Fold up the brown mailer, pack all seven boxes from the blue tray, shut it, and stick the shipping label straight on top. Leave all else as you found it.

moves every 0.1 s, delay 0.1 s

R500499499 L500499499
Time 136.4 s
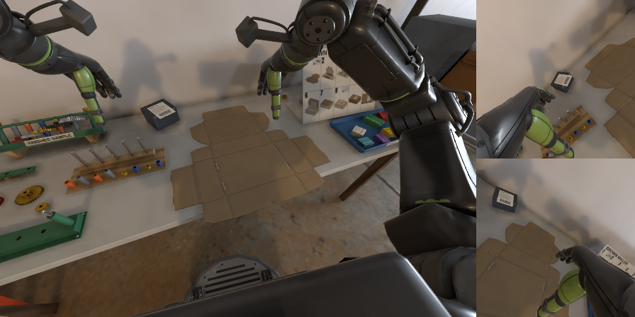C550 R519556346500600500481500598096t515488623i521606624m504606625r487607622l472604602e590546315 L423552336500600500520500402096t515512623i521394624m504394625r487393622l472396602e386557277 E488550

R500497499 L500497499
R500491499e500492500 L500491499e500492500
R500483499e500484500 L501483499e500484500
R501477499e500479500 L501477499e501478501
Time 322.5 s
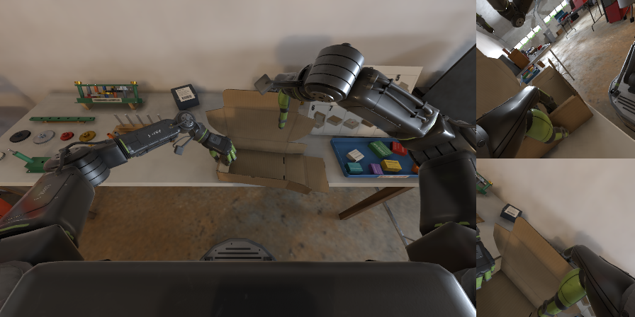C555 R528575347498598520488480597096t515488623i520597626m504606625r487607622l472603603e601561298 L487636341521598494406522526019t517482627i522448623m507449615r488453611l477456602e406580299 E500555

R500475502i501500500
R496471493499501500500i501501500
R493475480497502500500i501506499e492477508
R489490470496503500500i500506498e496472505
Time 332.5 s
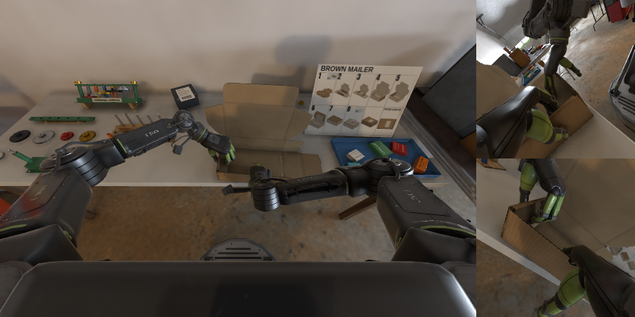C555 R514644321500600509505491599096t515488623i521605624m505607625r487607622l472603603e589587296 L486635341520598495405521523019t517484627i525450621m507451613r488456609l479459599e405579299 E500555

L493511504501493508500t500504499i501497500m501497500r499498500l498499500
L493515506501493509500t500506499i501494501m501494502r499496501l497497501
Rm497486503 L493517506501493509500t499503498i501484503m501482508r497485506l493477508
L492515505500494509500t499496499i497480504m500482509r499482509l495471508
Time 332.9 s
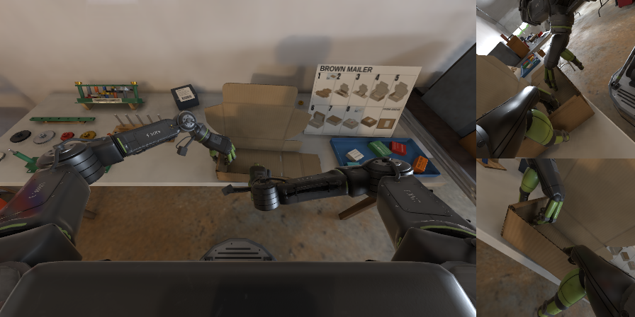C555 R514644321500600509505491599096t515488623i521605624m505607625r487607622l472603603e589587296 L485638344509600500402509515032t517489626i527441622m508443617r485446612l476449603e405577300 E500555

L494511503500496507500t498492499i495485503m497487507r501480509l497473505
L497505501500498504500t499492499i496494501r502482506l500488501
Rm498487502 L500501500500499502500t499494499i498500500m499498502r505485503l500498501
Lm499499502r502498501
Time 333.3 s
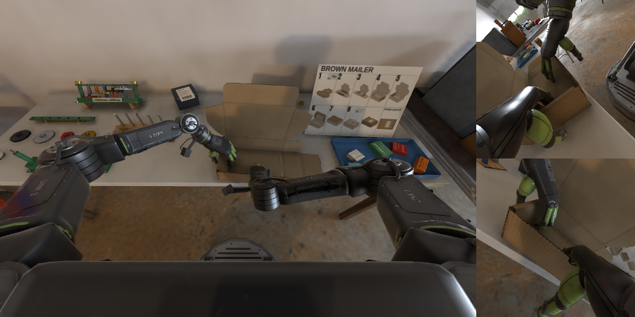C555 R514644321500600509505491599096t515488623i521605624m504606625r487607622l472603603e589587296 L484641345502600500401502511037t515480624i522427625m506429624r488421622l473424609e406576301 E500555

Lt500498500i499501500m498499501r500506500
Lm498500501
Lt500499500m498501500r499504499
L500500499
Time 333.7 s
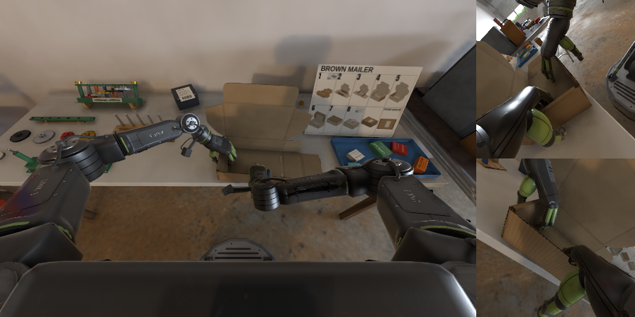C555 R514644321500600509505491599096t515488623i521605624m504606625r487607622l472603603e589587296 L484641345502600500401502511036t515479624i521428625m503427626r488427622l473426609e406576301 E500555

Li500501500
Li500502500m500501500
hold
Lm501501499
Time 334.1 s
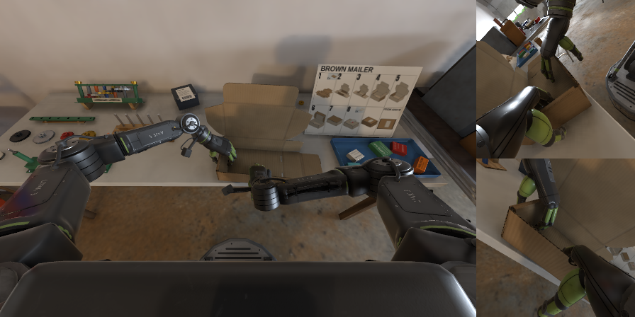C555 R514644321500600509505491599096t515488623i521605624m504606625r487607622l472603603e589587296 L484641345502600500401502511035t515478624i521428625m503428625r487428621l473426609e406576301 E500555

Rm499488502
hold
Lm501501500
hold
hold
Rm498488502
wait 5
Li499501500m499501500
hold
hold
Li500501500
Lt501492500i501499500m501499500r500508500
Lt501483499r500513496
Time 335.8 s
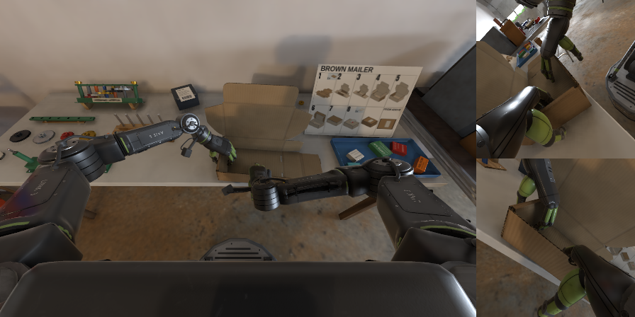C555 R514644321500600509505491599096t515488623i521605624m504606625r487607622l472603603e589587296 L484641345502600500401502511033t516476624i521428625m504428625r487430621l473426609e406576301 E500555

Lt501482499i501506501m500506502r500513496
Lt502482497i501513497m500513495r500513496
Lt502477494i501513497m500513495r500512496
Lt502474492i501513496m500513495r500512495
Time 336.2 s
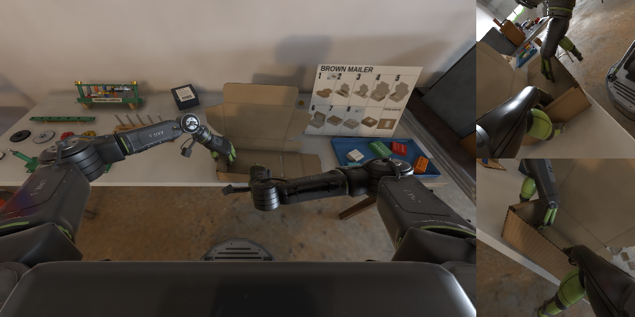C555 R514644321500600509505491599096t515488623i521605624m504606625r487607622l472603603e589587296 L484641345502600500401502512019t516468626i522434625m504434624r486436620l473426609e406576301 E500555

Lt501475492i500513496m500512494r501512495
Lt500475492i499513496m500512495
Lt500475491m501512494
Rm499489502 Lt499475490i499507497m501511493r501507497
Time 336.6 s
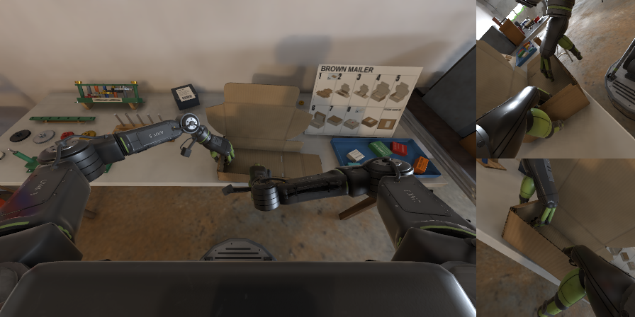C555 R515644321500600509505491599096t515488623i521605624m502606625r487607622l472603603e590587296 L483642345501600500401501511004t515462625i523443623m504443621r486443617l472426609e406576301 E500555

Rm500489502 Lt499484493m501511493r501506497
Lt499482492m501511493r501507496
Lr501508496
Rm500489502 Lt500480493i499506498
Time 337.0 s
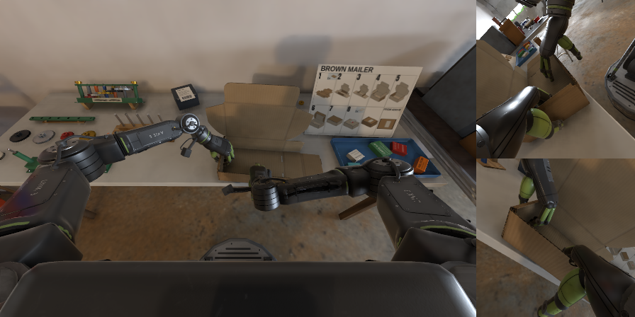C555 R515644321500600509505491599096t515488623i521605624m503606625r487607622l472603603e589587296 L483642345501600500401501511004t515463624i523443622m504444620r486445617l471426609e406576301 E500555

Li499507497
Rm501490502 Li499508496
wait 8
Rm501490502
hold
hold
hold
hold
Rm500491503
hold
hold
hold
hold
Rm501490502
hold
hold
hold
hold
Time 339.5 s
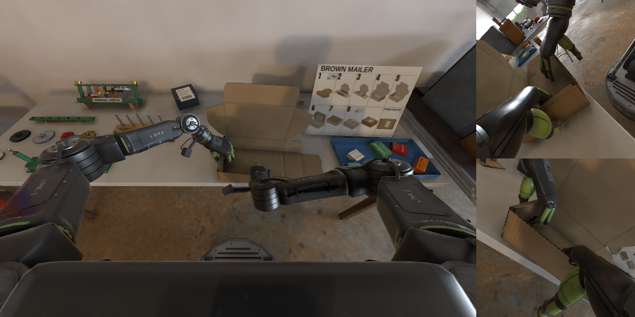C555 R515644321501600509506491599096t515488623i521605624m504606625r487607622l472603603e589587296 L483642345501600500401502511004t515464625i523445621m504445619r486446616l471426609e407576301 E500555

hold
Rm501491502
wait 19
Rm500492503
hold
hold
hold
hold
hold
Rm501491502
hold
hold
hold
hold
Rm501491501
hold
hold
hold
hold
Rm500491503
hold
hold
hold
hold
hold
Rm501491503
hold
hold
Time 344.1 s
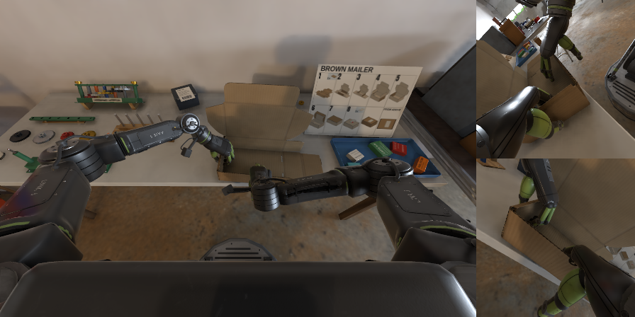C555 R515644321501600509506491599096t515488623i521605624m504607625r487607622l472603603e589587296 L483642345502600500401502511004t515464625i523445621m504445619r486446616l471426609e407576301 E500555

L501500499500500501500
L501501499500500502500
L501503499501500503500
L501504499501500503500
L500506500500500503500
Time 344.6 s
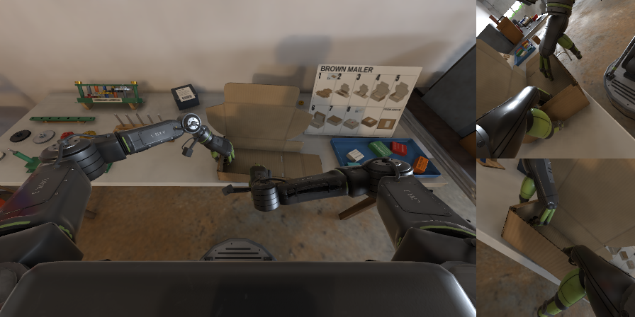C555 R515644321501600509506491599096t515488623i521605624m504607626r487607622l472603603e589587296 L483642345498600501401498512004t515465625i523445621m504446619r486446616l471426609e408575302 E500555

L500507500500500503500
Rm500490502
hold
Rm500489502
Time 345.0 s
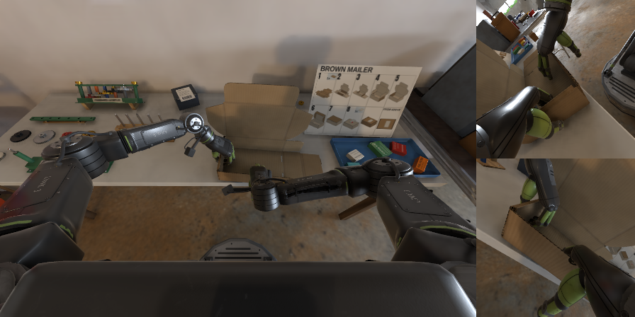C555 R515644321500600509506491599096t515488623i521605624m504607625r487607622l472603603e589588296 L484642345495600501401495512004t515465625i523446621m504446618r486447616l471426609e408575303 E500555

hold
hold
hold
hold
hold
hold
Rm501489501
hold
hold
hold
hold
Rm500488503
hold
hold
hold
hold
hold
hold
hold
Rm500487503
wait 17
R501494497
